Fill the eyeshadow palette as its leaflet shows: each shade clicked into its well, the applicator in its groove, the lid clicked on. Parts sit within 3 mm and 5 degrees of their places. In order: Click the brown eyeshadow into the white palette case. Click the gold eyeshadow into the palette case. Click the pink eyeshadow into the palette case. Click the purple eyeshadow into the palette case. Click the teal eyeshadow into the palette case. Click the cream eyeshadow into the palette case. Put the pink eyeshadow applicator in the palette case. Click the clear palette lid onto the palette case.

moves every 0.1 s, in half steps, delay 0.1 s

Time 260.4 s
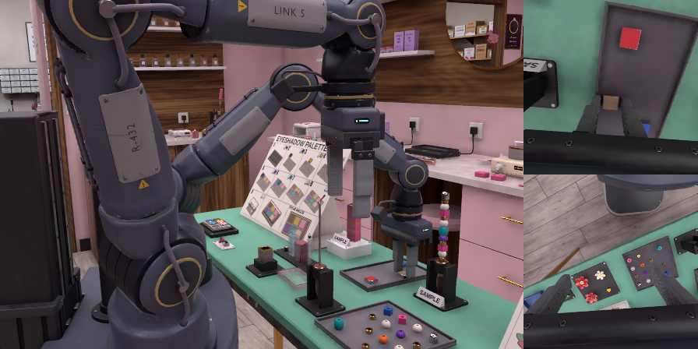C511 R529542410500600500488500599110e462479370 L580609510500600500454500589027e517503504

hold
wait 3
L497486500
L497468500
L497452500
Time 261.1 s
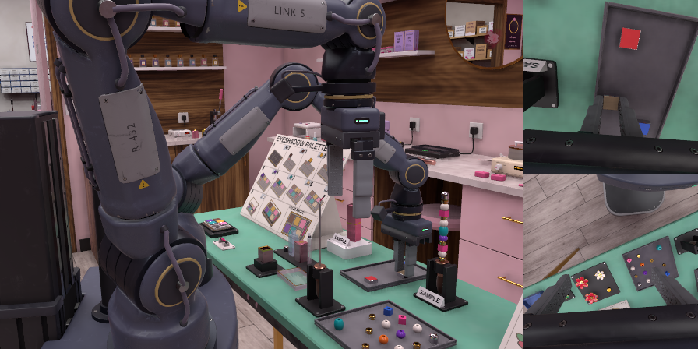C511 R529542410500600500488500599110e462479370 L580608510500600500454500589021e517502504

L496438501
L483426505
L468420510
L444432516
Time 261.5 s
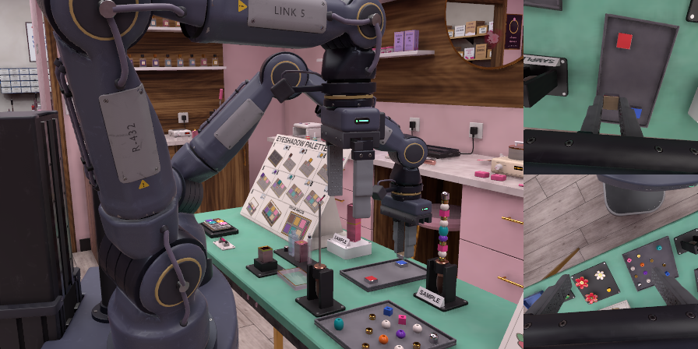C511 R529542410500600500488500599110e462479370 L578595510500600500454500589021e511496505

L424452523
L415468529
L409476531
L408482533e428462522
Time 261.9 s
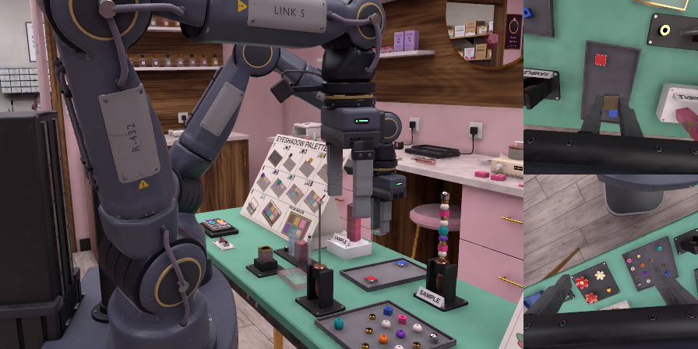C511 R529542410500600500488500599110e462479370 L564584515500600500454500589021e496485509

L406482534
L408482530
L409484531
L412486537
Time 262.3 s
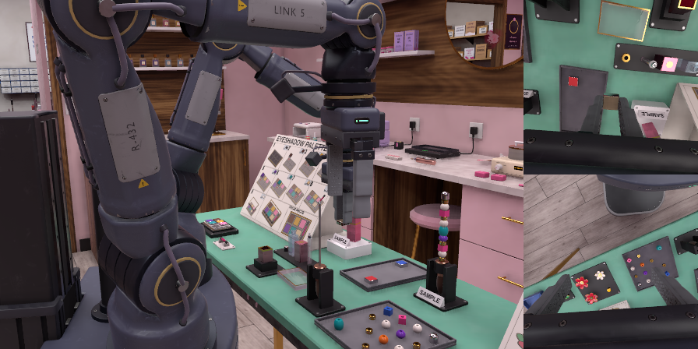C511 R529542410500600500488500599110e462479370 L544580522500600500454500589021e479477516

L413488544
L418490550
L420494557
L423498564
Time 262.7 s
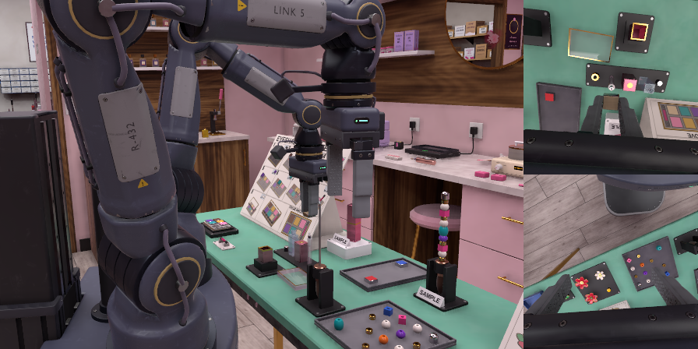C511 R529542410500600500488500599110e462479370 L526578531500600500454500589021e461475525

L429502568500502500500
L433506572
L437508574
L437506574
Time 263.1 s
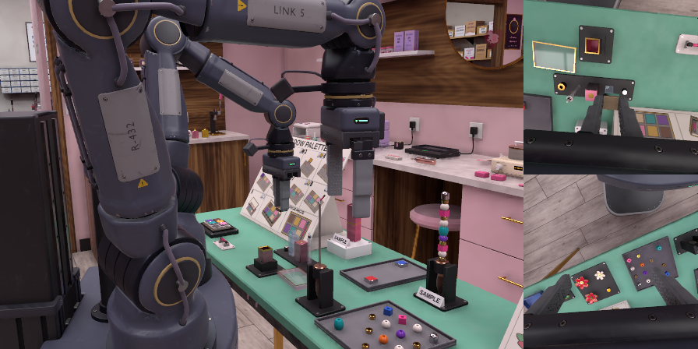C511 R529541410500600500488500599110e462479370 L511578546500600499455501589021e446477533

L437506571
L436506572e460512509
L437504574
L436504575
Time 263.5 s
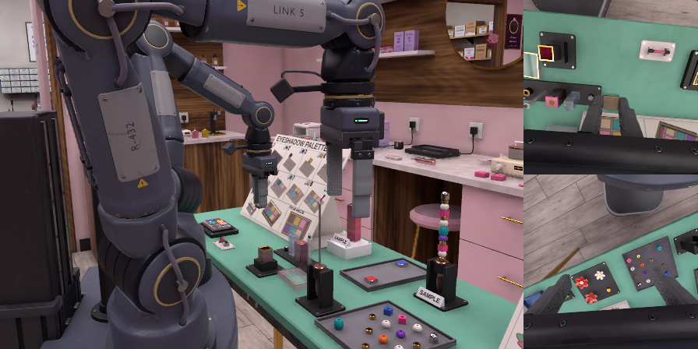C511 R529542410500600500488500599110e462479370 L497580562500600499455501589021e436480535

L437504571
L436506572
L440506571e506500503
L440508574
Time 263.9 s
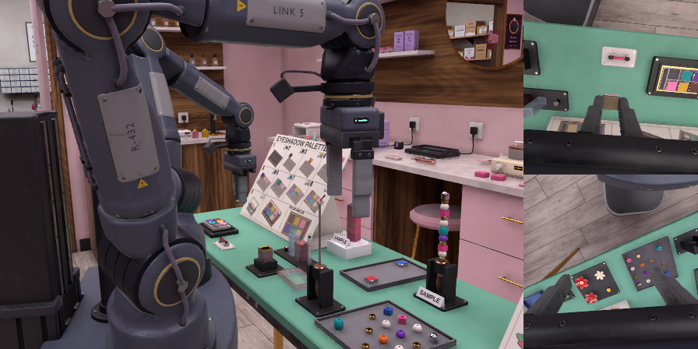C511 R529541410500600500488500599110e462479370 L484581578500600499455501589021e433480535

L441508575e502510523
L444514572503500500500
L446528568
L456546553
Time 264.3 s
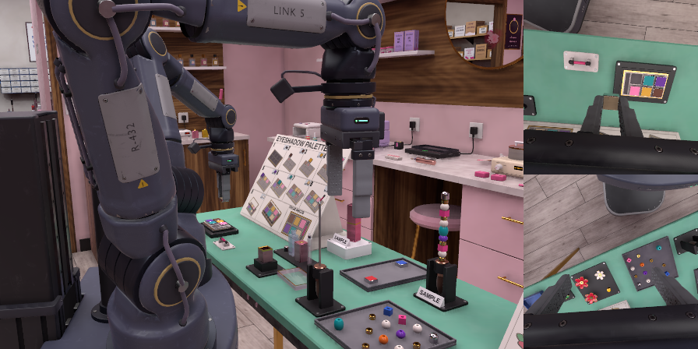C511 R529541410500600500488500599110e462479370 L471584594500600500455500589021e432483540

L470562538
L486562518
L497554503
L499542496
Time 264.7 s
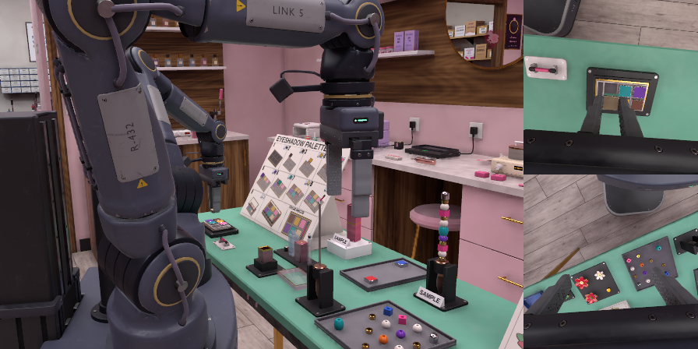C511 R529541411500600500488500599110e462479370 L465596603500600500455500589021e424493552

L499530496500500500500
L500514497
L499504499
L499498499
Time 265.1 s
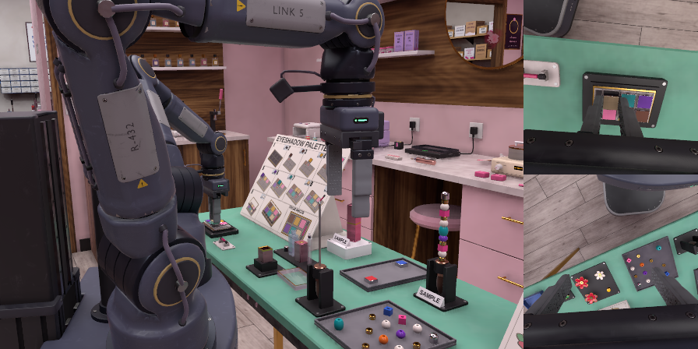C511 R529541410500600500488500599110e462479370 L465603602500600500455500589021e423497556

hold
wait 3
L501502499
L501504499
L500506500500502500500
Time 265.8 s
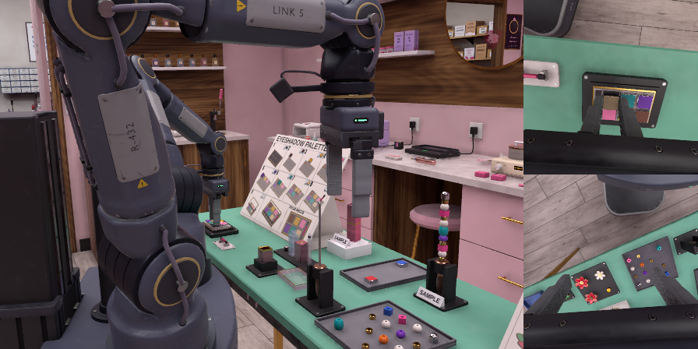C511 R529541410500600500488500599110e462479370 L465603602500600500455500589021e423497556

L500504500
L500502500
L499502499
L499502499
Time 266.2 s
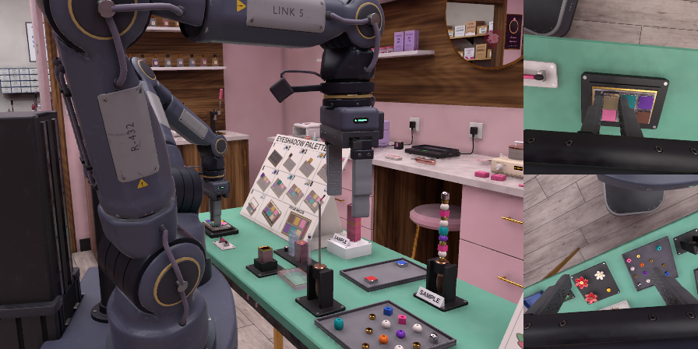C511 R529541410500600500488500599110e462479370 L465604603500600500456500590021e422498557

hold
L501500499
hold
L499502499
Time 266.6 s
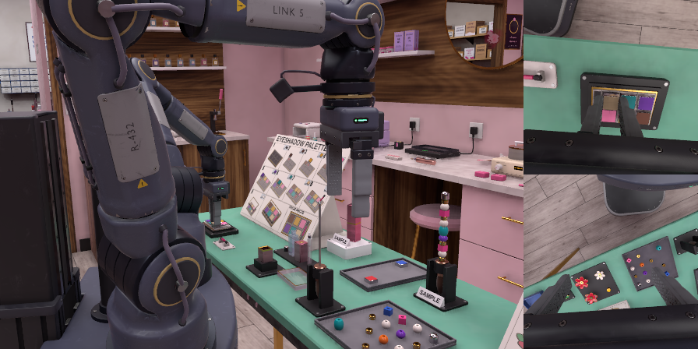C511 R529541410500600500488500599110e462479370 L465605603500600500456500590021e422498557

hold
L499500499
hold
hold
L499500499
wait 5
L499498499
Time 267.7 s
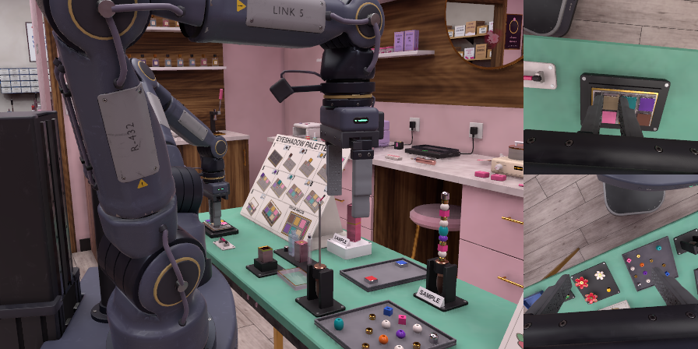C511 R529541410500600500488500599110e462479370 L464605603500600500456500590021e422499557

hold
L499498499500500500515
L499498499500500500505
hold
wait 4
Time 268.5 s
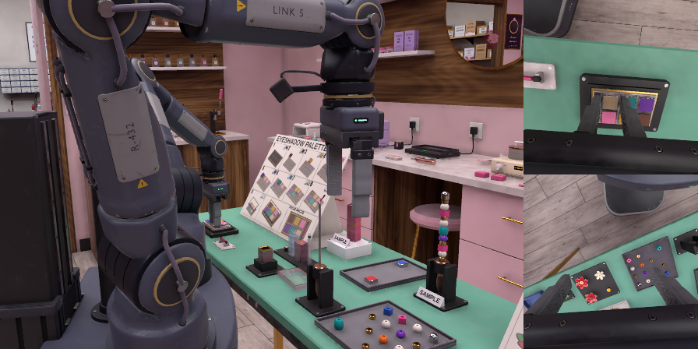C511 R529541410500600500488500599110e462479370 L464605603500600500456500590026e422499557

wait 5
L501500499
hold
hold
L500496497
L500492497
L499492496
L499494496
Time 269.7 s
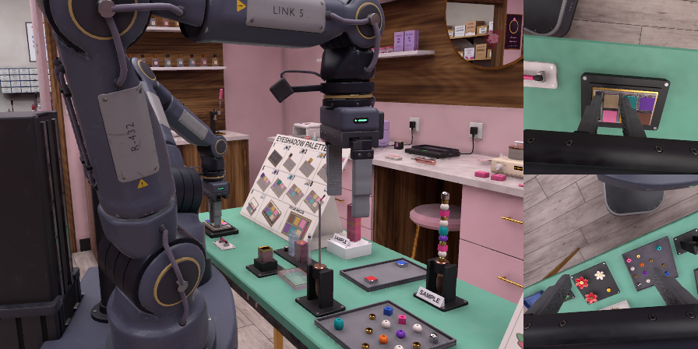C511 R529541410500600500488500599110e462479370 L465604602500600500456500590026e422498557

L500496497
hold
hold
L499498499500500500474
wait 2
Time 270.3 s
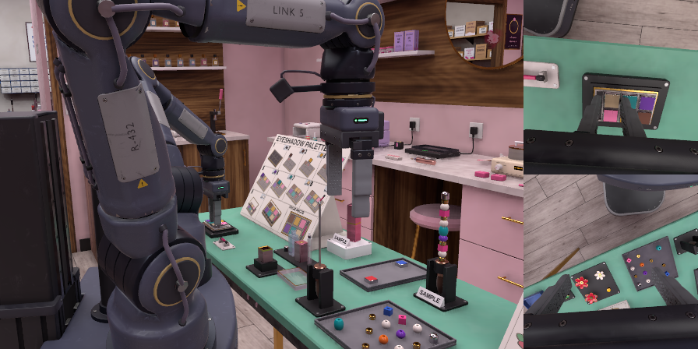C511 R529541410500600500488500599110e462479370 L465604602500600500456500590026e422498556

hold
hold
hold
hold
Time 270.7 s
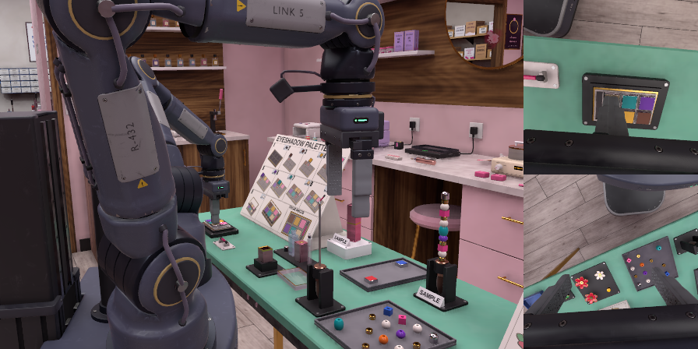C511 R529541410500600500488500599110e462479370 L465604602500600500456500590000e422498556

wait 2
L500500497
L500502497
L501502499
L500502500
L499502499
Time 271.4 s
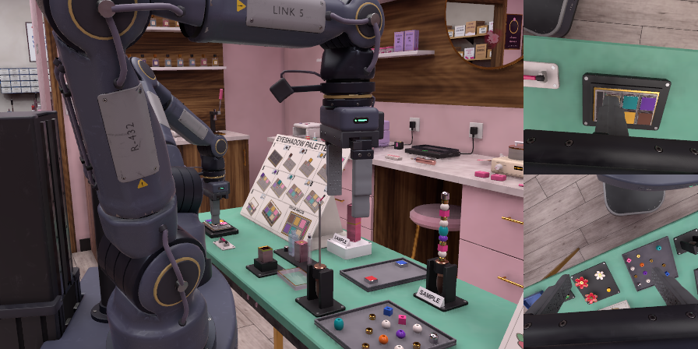C511 R529541410500600500488500599110e462479370 L465604602500600500456500590000e422498557

L499502499
L500502497
hold
L499502499
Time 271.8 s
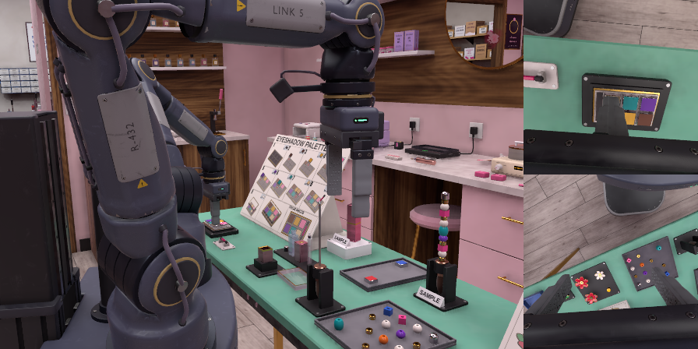C511 R529541410500600500488500599110e462479370 L465605602500600500456500590000e422498557

L499504499
hold
L499504499
L499506499
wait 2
L499496499500500500540
L499484499500500500540
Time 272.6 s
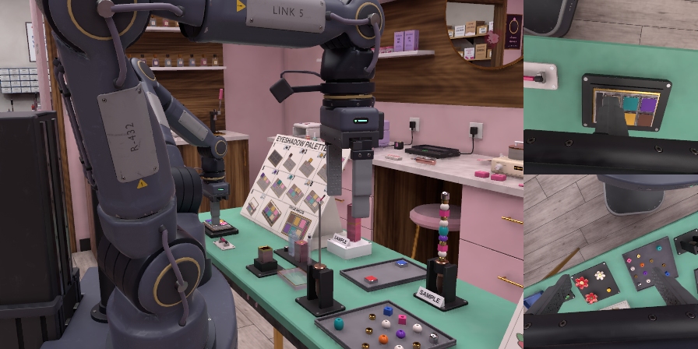C511 R529542410500600500488500599110e462479370 L465605602500600500456500590000e422499557

L502468496500500500540
L505460487500500500540
L509464468500500500540
L514476447500500500536
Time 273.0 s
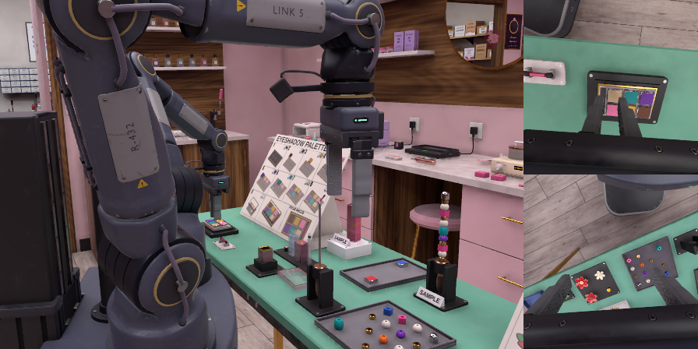C511 R529541411500600500488500599110e462479370 L465599600500600500456500590026e423495554

L516488434e532456458
L516498431
L517500430
L517500433500498500500
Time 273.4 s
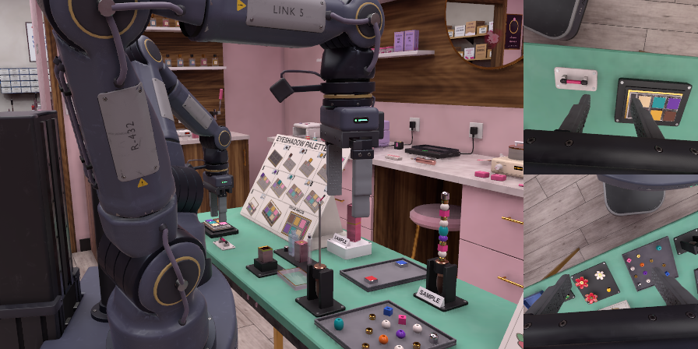C511 R529541410500600500488500599110e462479370 L469597586500600500456500590055e429486545

L516504434
L513514443
L507524464
L502528485
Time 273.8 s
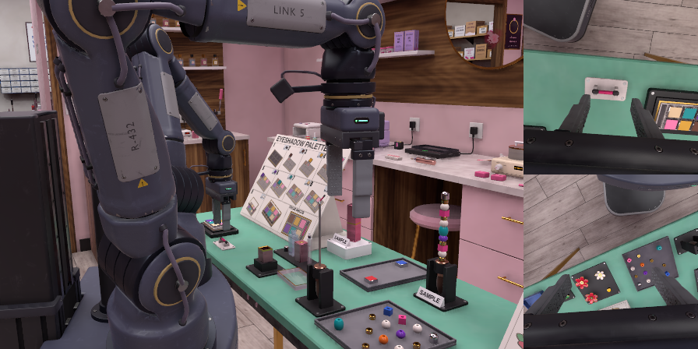C511 R529542410500600500488500599110e462479370 L472599574499600500455499589055e437480537

L500526494
L500522497
L499512499
hold
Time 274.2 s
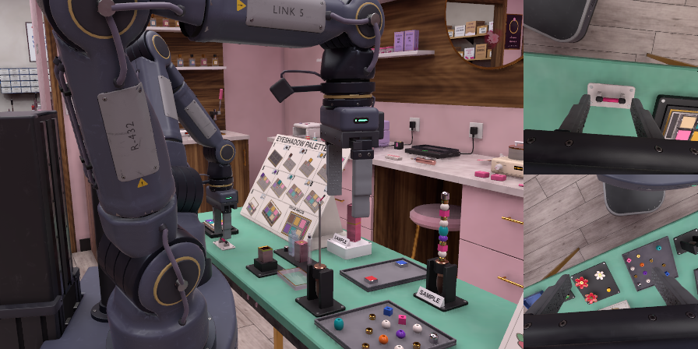C511 R529541410500600500488500599110e462479370 L472605573500600500455500589055e434484543

L499498499
hold
L499500499
L499504499
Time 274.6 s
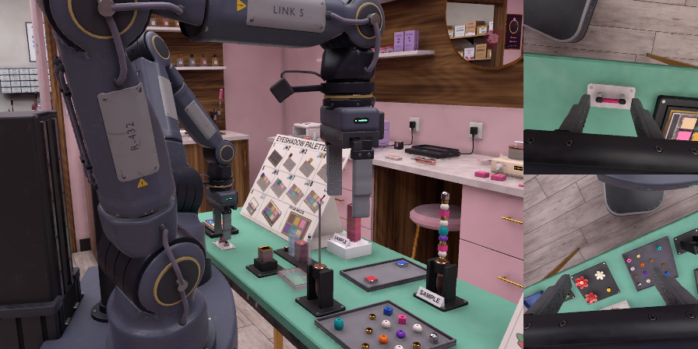C511 R529541410500600500488500599110e462479370 L472605573500600500455500589055e434484543

L500506497
L500510497
L499512499
L500510500
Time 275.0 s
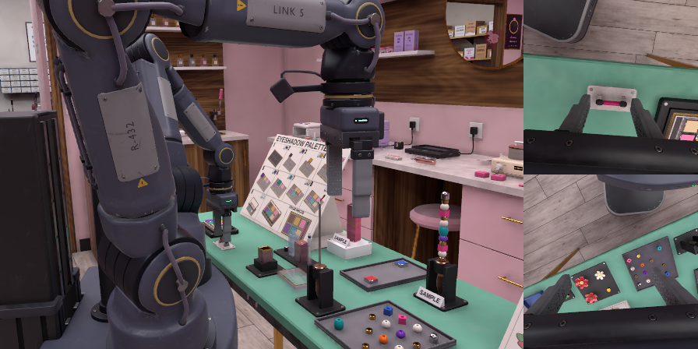C511 R529541410500600500488500599110e462479370 L472607572500600500455500589055e433485545

L500506500
L500504500
hold
hold
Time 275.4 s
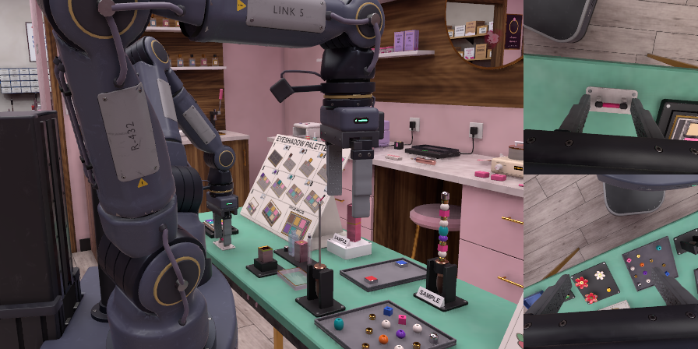C511 R529541410500600500488500599110e462479370 L472608572500600500455500589055e433487547

hold
L499498499500500500486
hold
hold
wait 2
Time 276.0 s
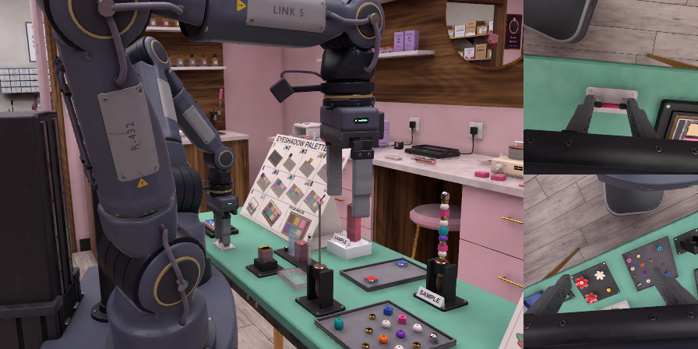C511 R529541410500600500488500599110e462479370 L472608572500600500455500589044e433487547

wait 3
L499494499
L499490499
L500484500e511486482
L500480500500498500500
L500476500500490500500
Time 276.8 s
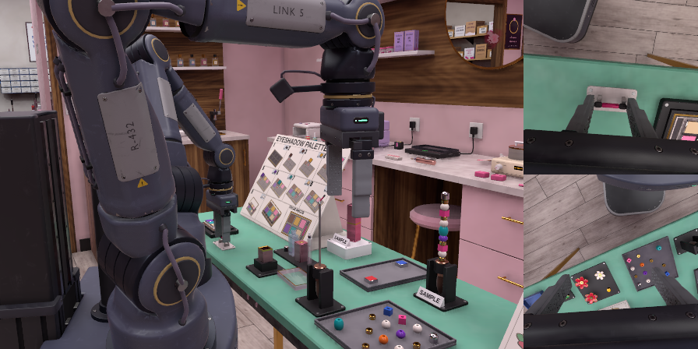C511 R529541410500600500488500599110e462479370 L472606572500600500455500589044e434485545

L500472500500480500500
L499470501500472500500
L497472503500466500500
L498474510500462500500
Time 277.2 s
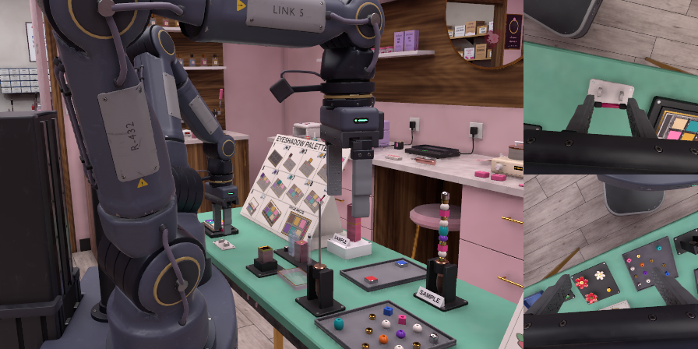C511 R529541410500600500488500599110e462479370 L472601573500600500443500582044e439480538

L499478517500462500500
L496484522500462497500
L493490525501462499500
L495494527500462500500
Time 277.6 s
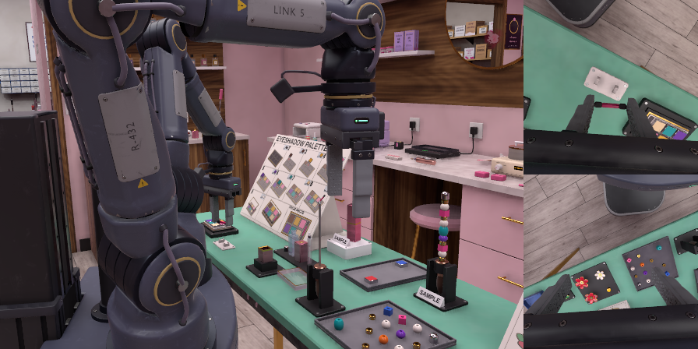C511 R529541410500600500488500599110e462479370 L472596576500600500422500563044e446477533

L497496530500462500500
L494498529500462500500
L496500528500462500500
L496500528500462500500
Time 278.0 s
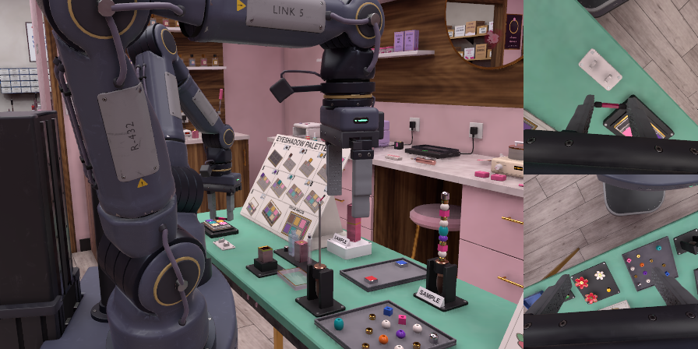C511 R529541410500600500488500599110e462479370 L471595582500600500408500538044e439481538

L495500527500462500500
L496498525500462500500
L497498527501464501500
L496500528501464501500
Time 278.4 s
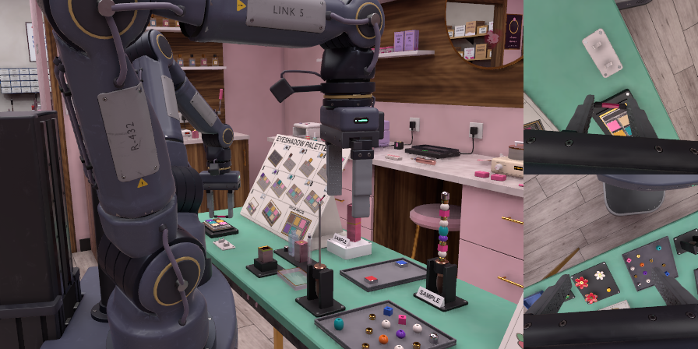C511 R529541410500600500488500599110e462479370 L471596589500600500401500511044e436483543

L496500528501462499500
L497502527501462499500
L499506525500464500500
L497512524500464500500
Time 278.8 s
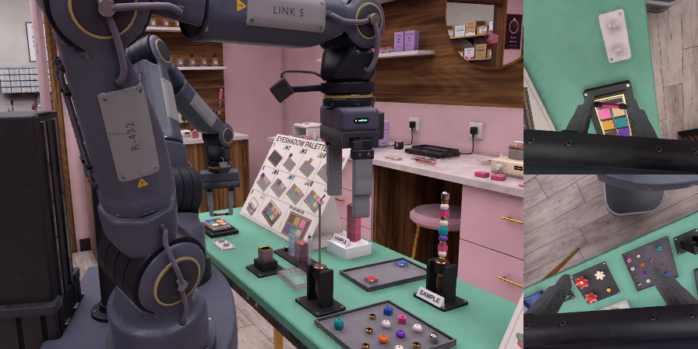C511 R529541410500600500488500599110e462479370 L470596595500600500402500482044e434486547

L498516518500464500500
L498518510500472500500
L499520501500482500500
L499520499
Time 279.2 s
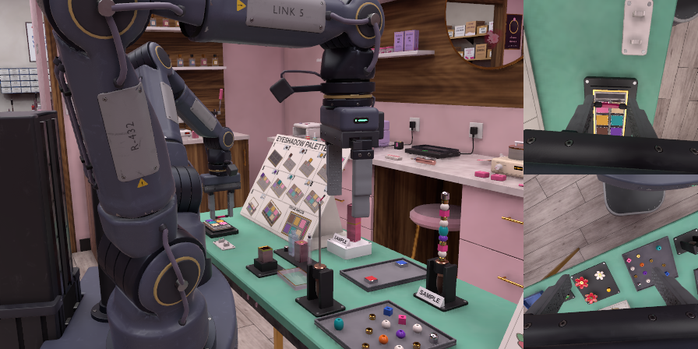C511 R529541410500600500488500599110e462479370 L470600599500600500409500458044e433490552

L499518499501498499500
L499512499
L499506499
hold
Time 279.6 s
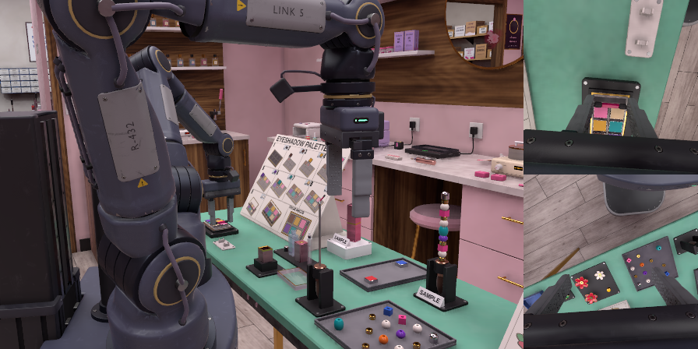C511 R529541410500600500488500599110e462479370 L470604599500600500411500455044e432492554

hold
hold
L500500497
L501502499
L500504500
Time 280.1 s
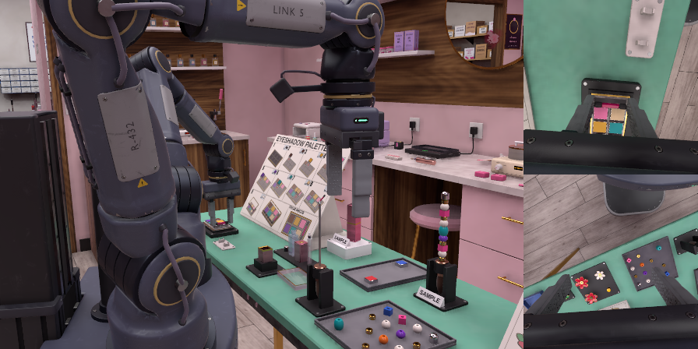C511 R529541410500600500488500599110e462479370 L470604599500600500411500455044e432492555

L499504499
L499504499
L499506499
hold
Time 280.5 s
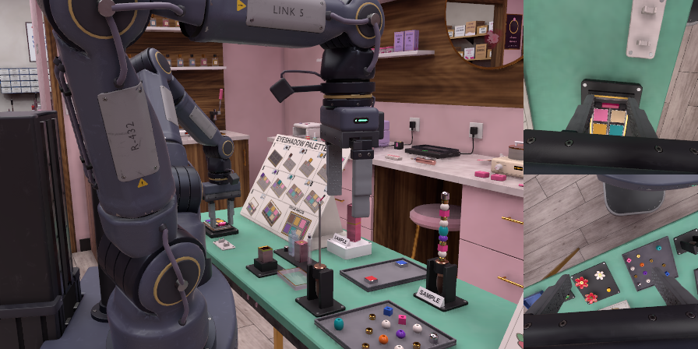C511 R529541410500600500488500599110e462479370 L470605599500600500411500455044e432493555

L500502500
hold
L499502499
hold
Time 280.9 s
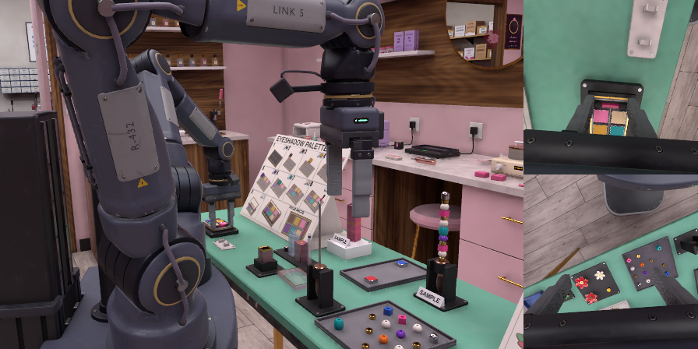C511 R529541410500600500488500599110e462479370 L470606599500600500411500455044e432494556

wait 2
L500498497500500500514
L500498497500500500508
L500498500
hold
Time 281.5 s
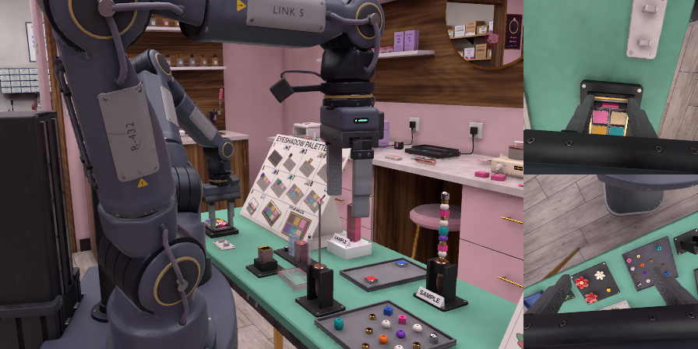C511 R529541410500600500488500599110e462479370 L470606599500600500411500455051e432494556

hold
hold
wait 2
L500488497500500500540
L500476497500500500540
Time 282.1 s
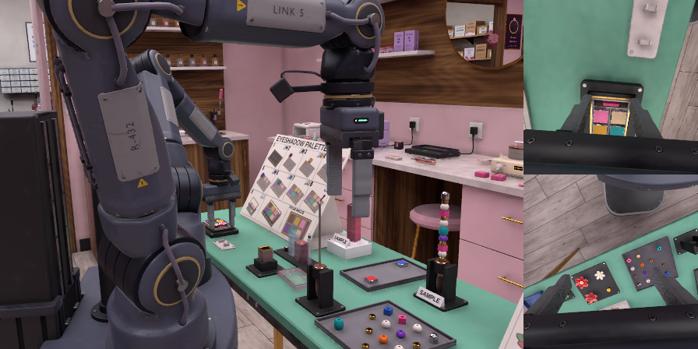C511 R529541410500600500488500599110e462479370 L470606599500600500411500455052e432494556

L499460499500500500540
L499448499500502500540
L503438492500512500537
L511432479500522500500
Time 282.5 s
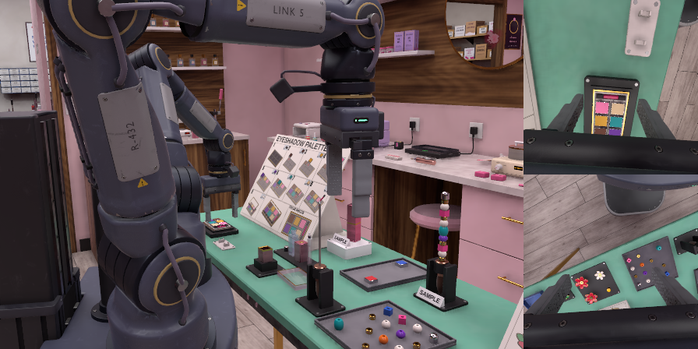C511 R529541410500600500488500599110e462479370 L470599599500600500410500456081e433489551

L523444460500532500500
L532460443500538500500
L537478434500538500500
L537488431500538500500
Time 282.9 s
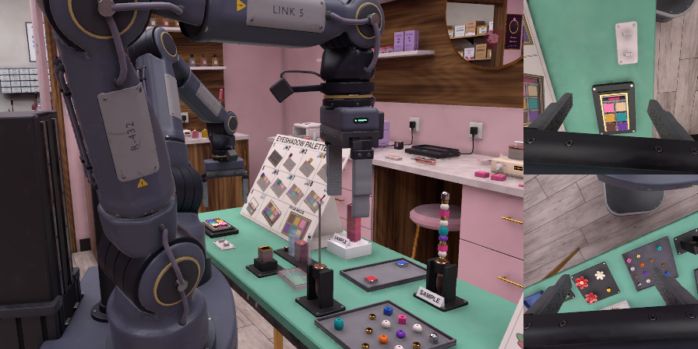C511 R529541410500600500488500599110e462479370 L475587592500600500403500476103e440481539

L539494430500538500500e578474431
L539496430499538501500
L539496430499538499500
L534498431499538499500
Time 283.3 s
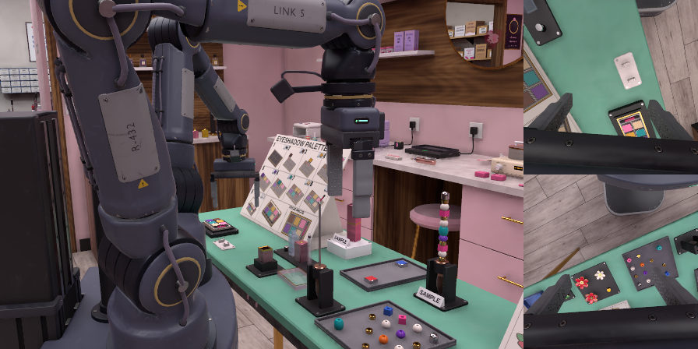C511 R529542410500600500488500599110e462479370 L483585577500600500400500505103e456475524

L536496429500540500500
L536496429500538500500
L536494429500538500500
L537494431499538499500e490496466
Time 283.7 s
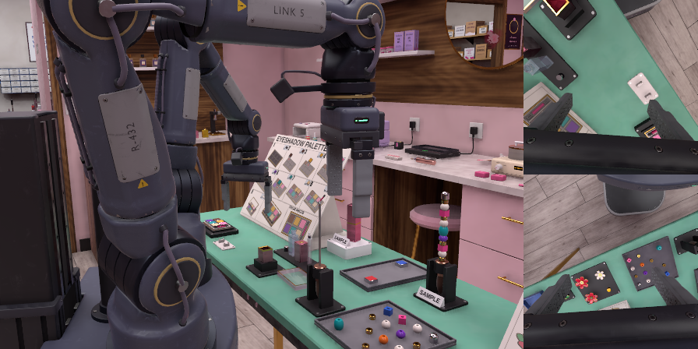C511 R529541410500600500488500599110e462479370 L491585562500600501406500533103e461473512

L537494431497538500500
L537496428499538501500
L537496431500538500500
L537494431499538499500
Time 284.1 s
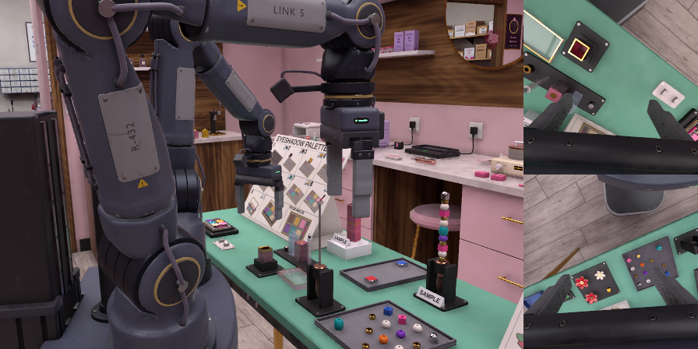C511 R529541410500600500488500599110e462479370 L499584546499600500419499559103e459472504

L537494431499538499500
L538496432499538499500e492500500
L537496434500538500500
L537496434500536500500
